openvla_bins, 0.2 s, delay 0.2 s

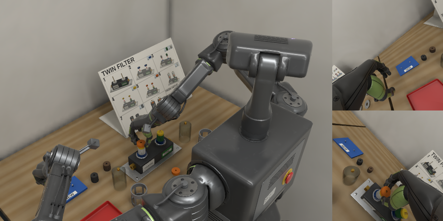R -91 118 1325, -1 79 62, -85 -32 41, 26, tips 15 26 124, 24 67 125, 6 67 125, -10 40 63, -21 39 57. L -316 221 1066, -1 78 62, 72 44 -53, 35, tips 15 -22 124, 24 -72 125, 7 -72 126, -10 -40 66, -21 -39 60. Base. Camera 1862, 1 -78 -62

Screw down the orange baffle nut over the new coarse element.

128 128 128 126 191 180 28 128 128 128 128 128 128 128 128 128 128 128 127 127 128 127 128 128 128 128 128 128 95 128 128 128 128 128 128 128 128 128 128 128 128 128 128 128 128 128 128
